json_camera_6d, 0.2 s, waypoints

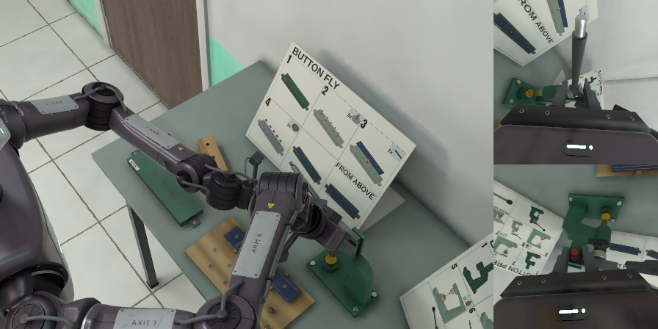R 200 167 1346, 57 42 70, -58 -39 71, 26. L 153 90 1392, 97 17 18, 23 -32 -92, 30. Base. Camera 1388, 0 -59 -80
{"right": {"position": [0.200, 0.167, 1.346], "rotation": [-0.575, 0.818, -0.016, -0.582, -0.395, 0.710], "gripper": 0.026}, "left": {"position": [0.153, 0.090, 1.392], "rotation": [0.101, -0.933, 0.347, 0.230, -0.317, -0.920], "gripper": 0.030}, "base": [0.000, 0.000, 0.000]}

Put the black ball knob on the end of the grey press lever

{"right": {"position": [0.202, 0.166, 1.345], "rotation": [-0.573, 0.820, -0.013, -0.580, -0.394, 0.713], "gripper": 0.026}, "left": {"position": [0.152, 0.091, 1.393], "rotation": [0.101, -0.933, 0.346, 0.231, -0.316, -0.920], "gripper": 0.030}, "base": [0.000, 0.000, 0.000]}
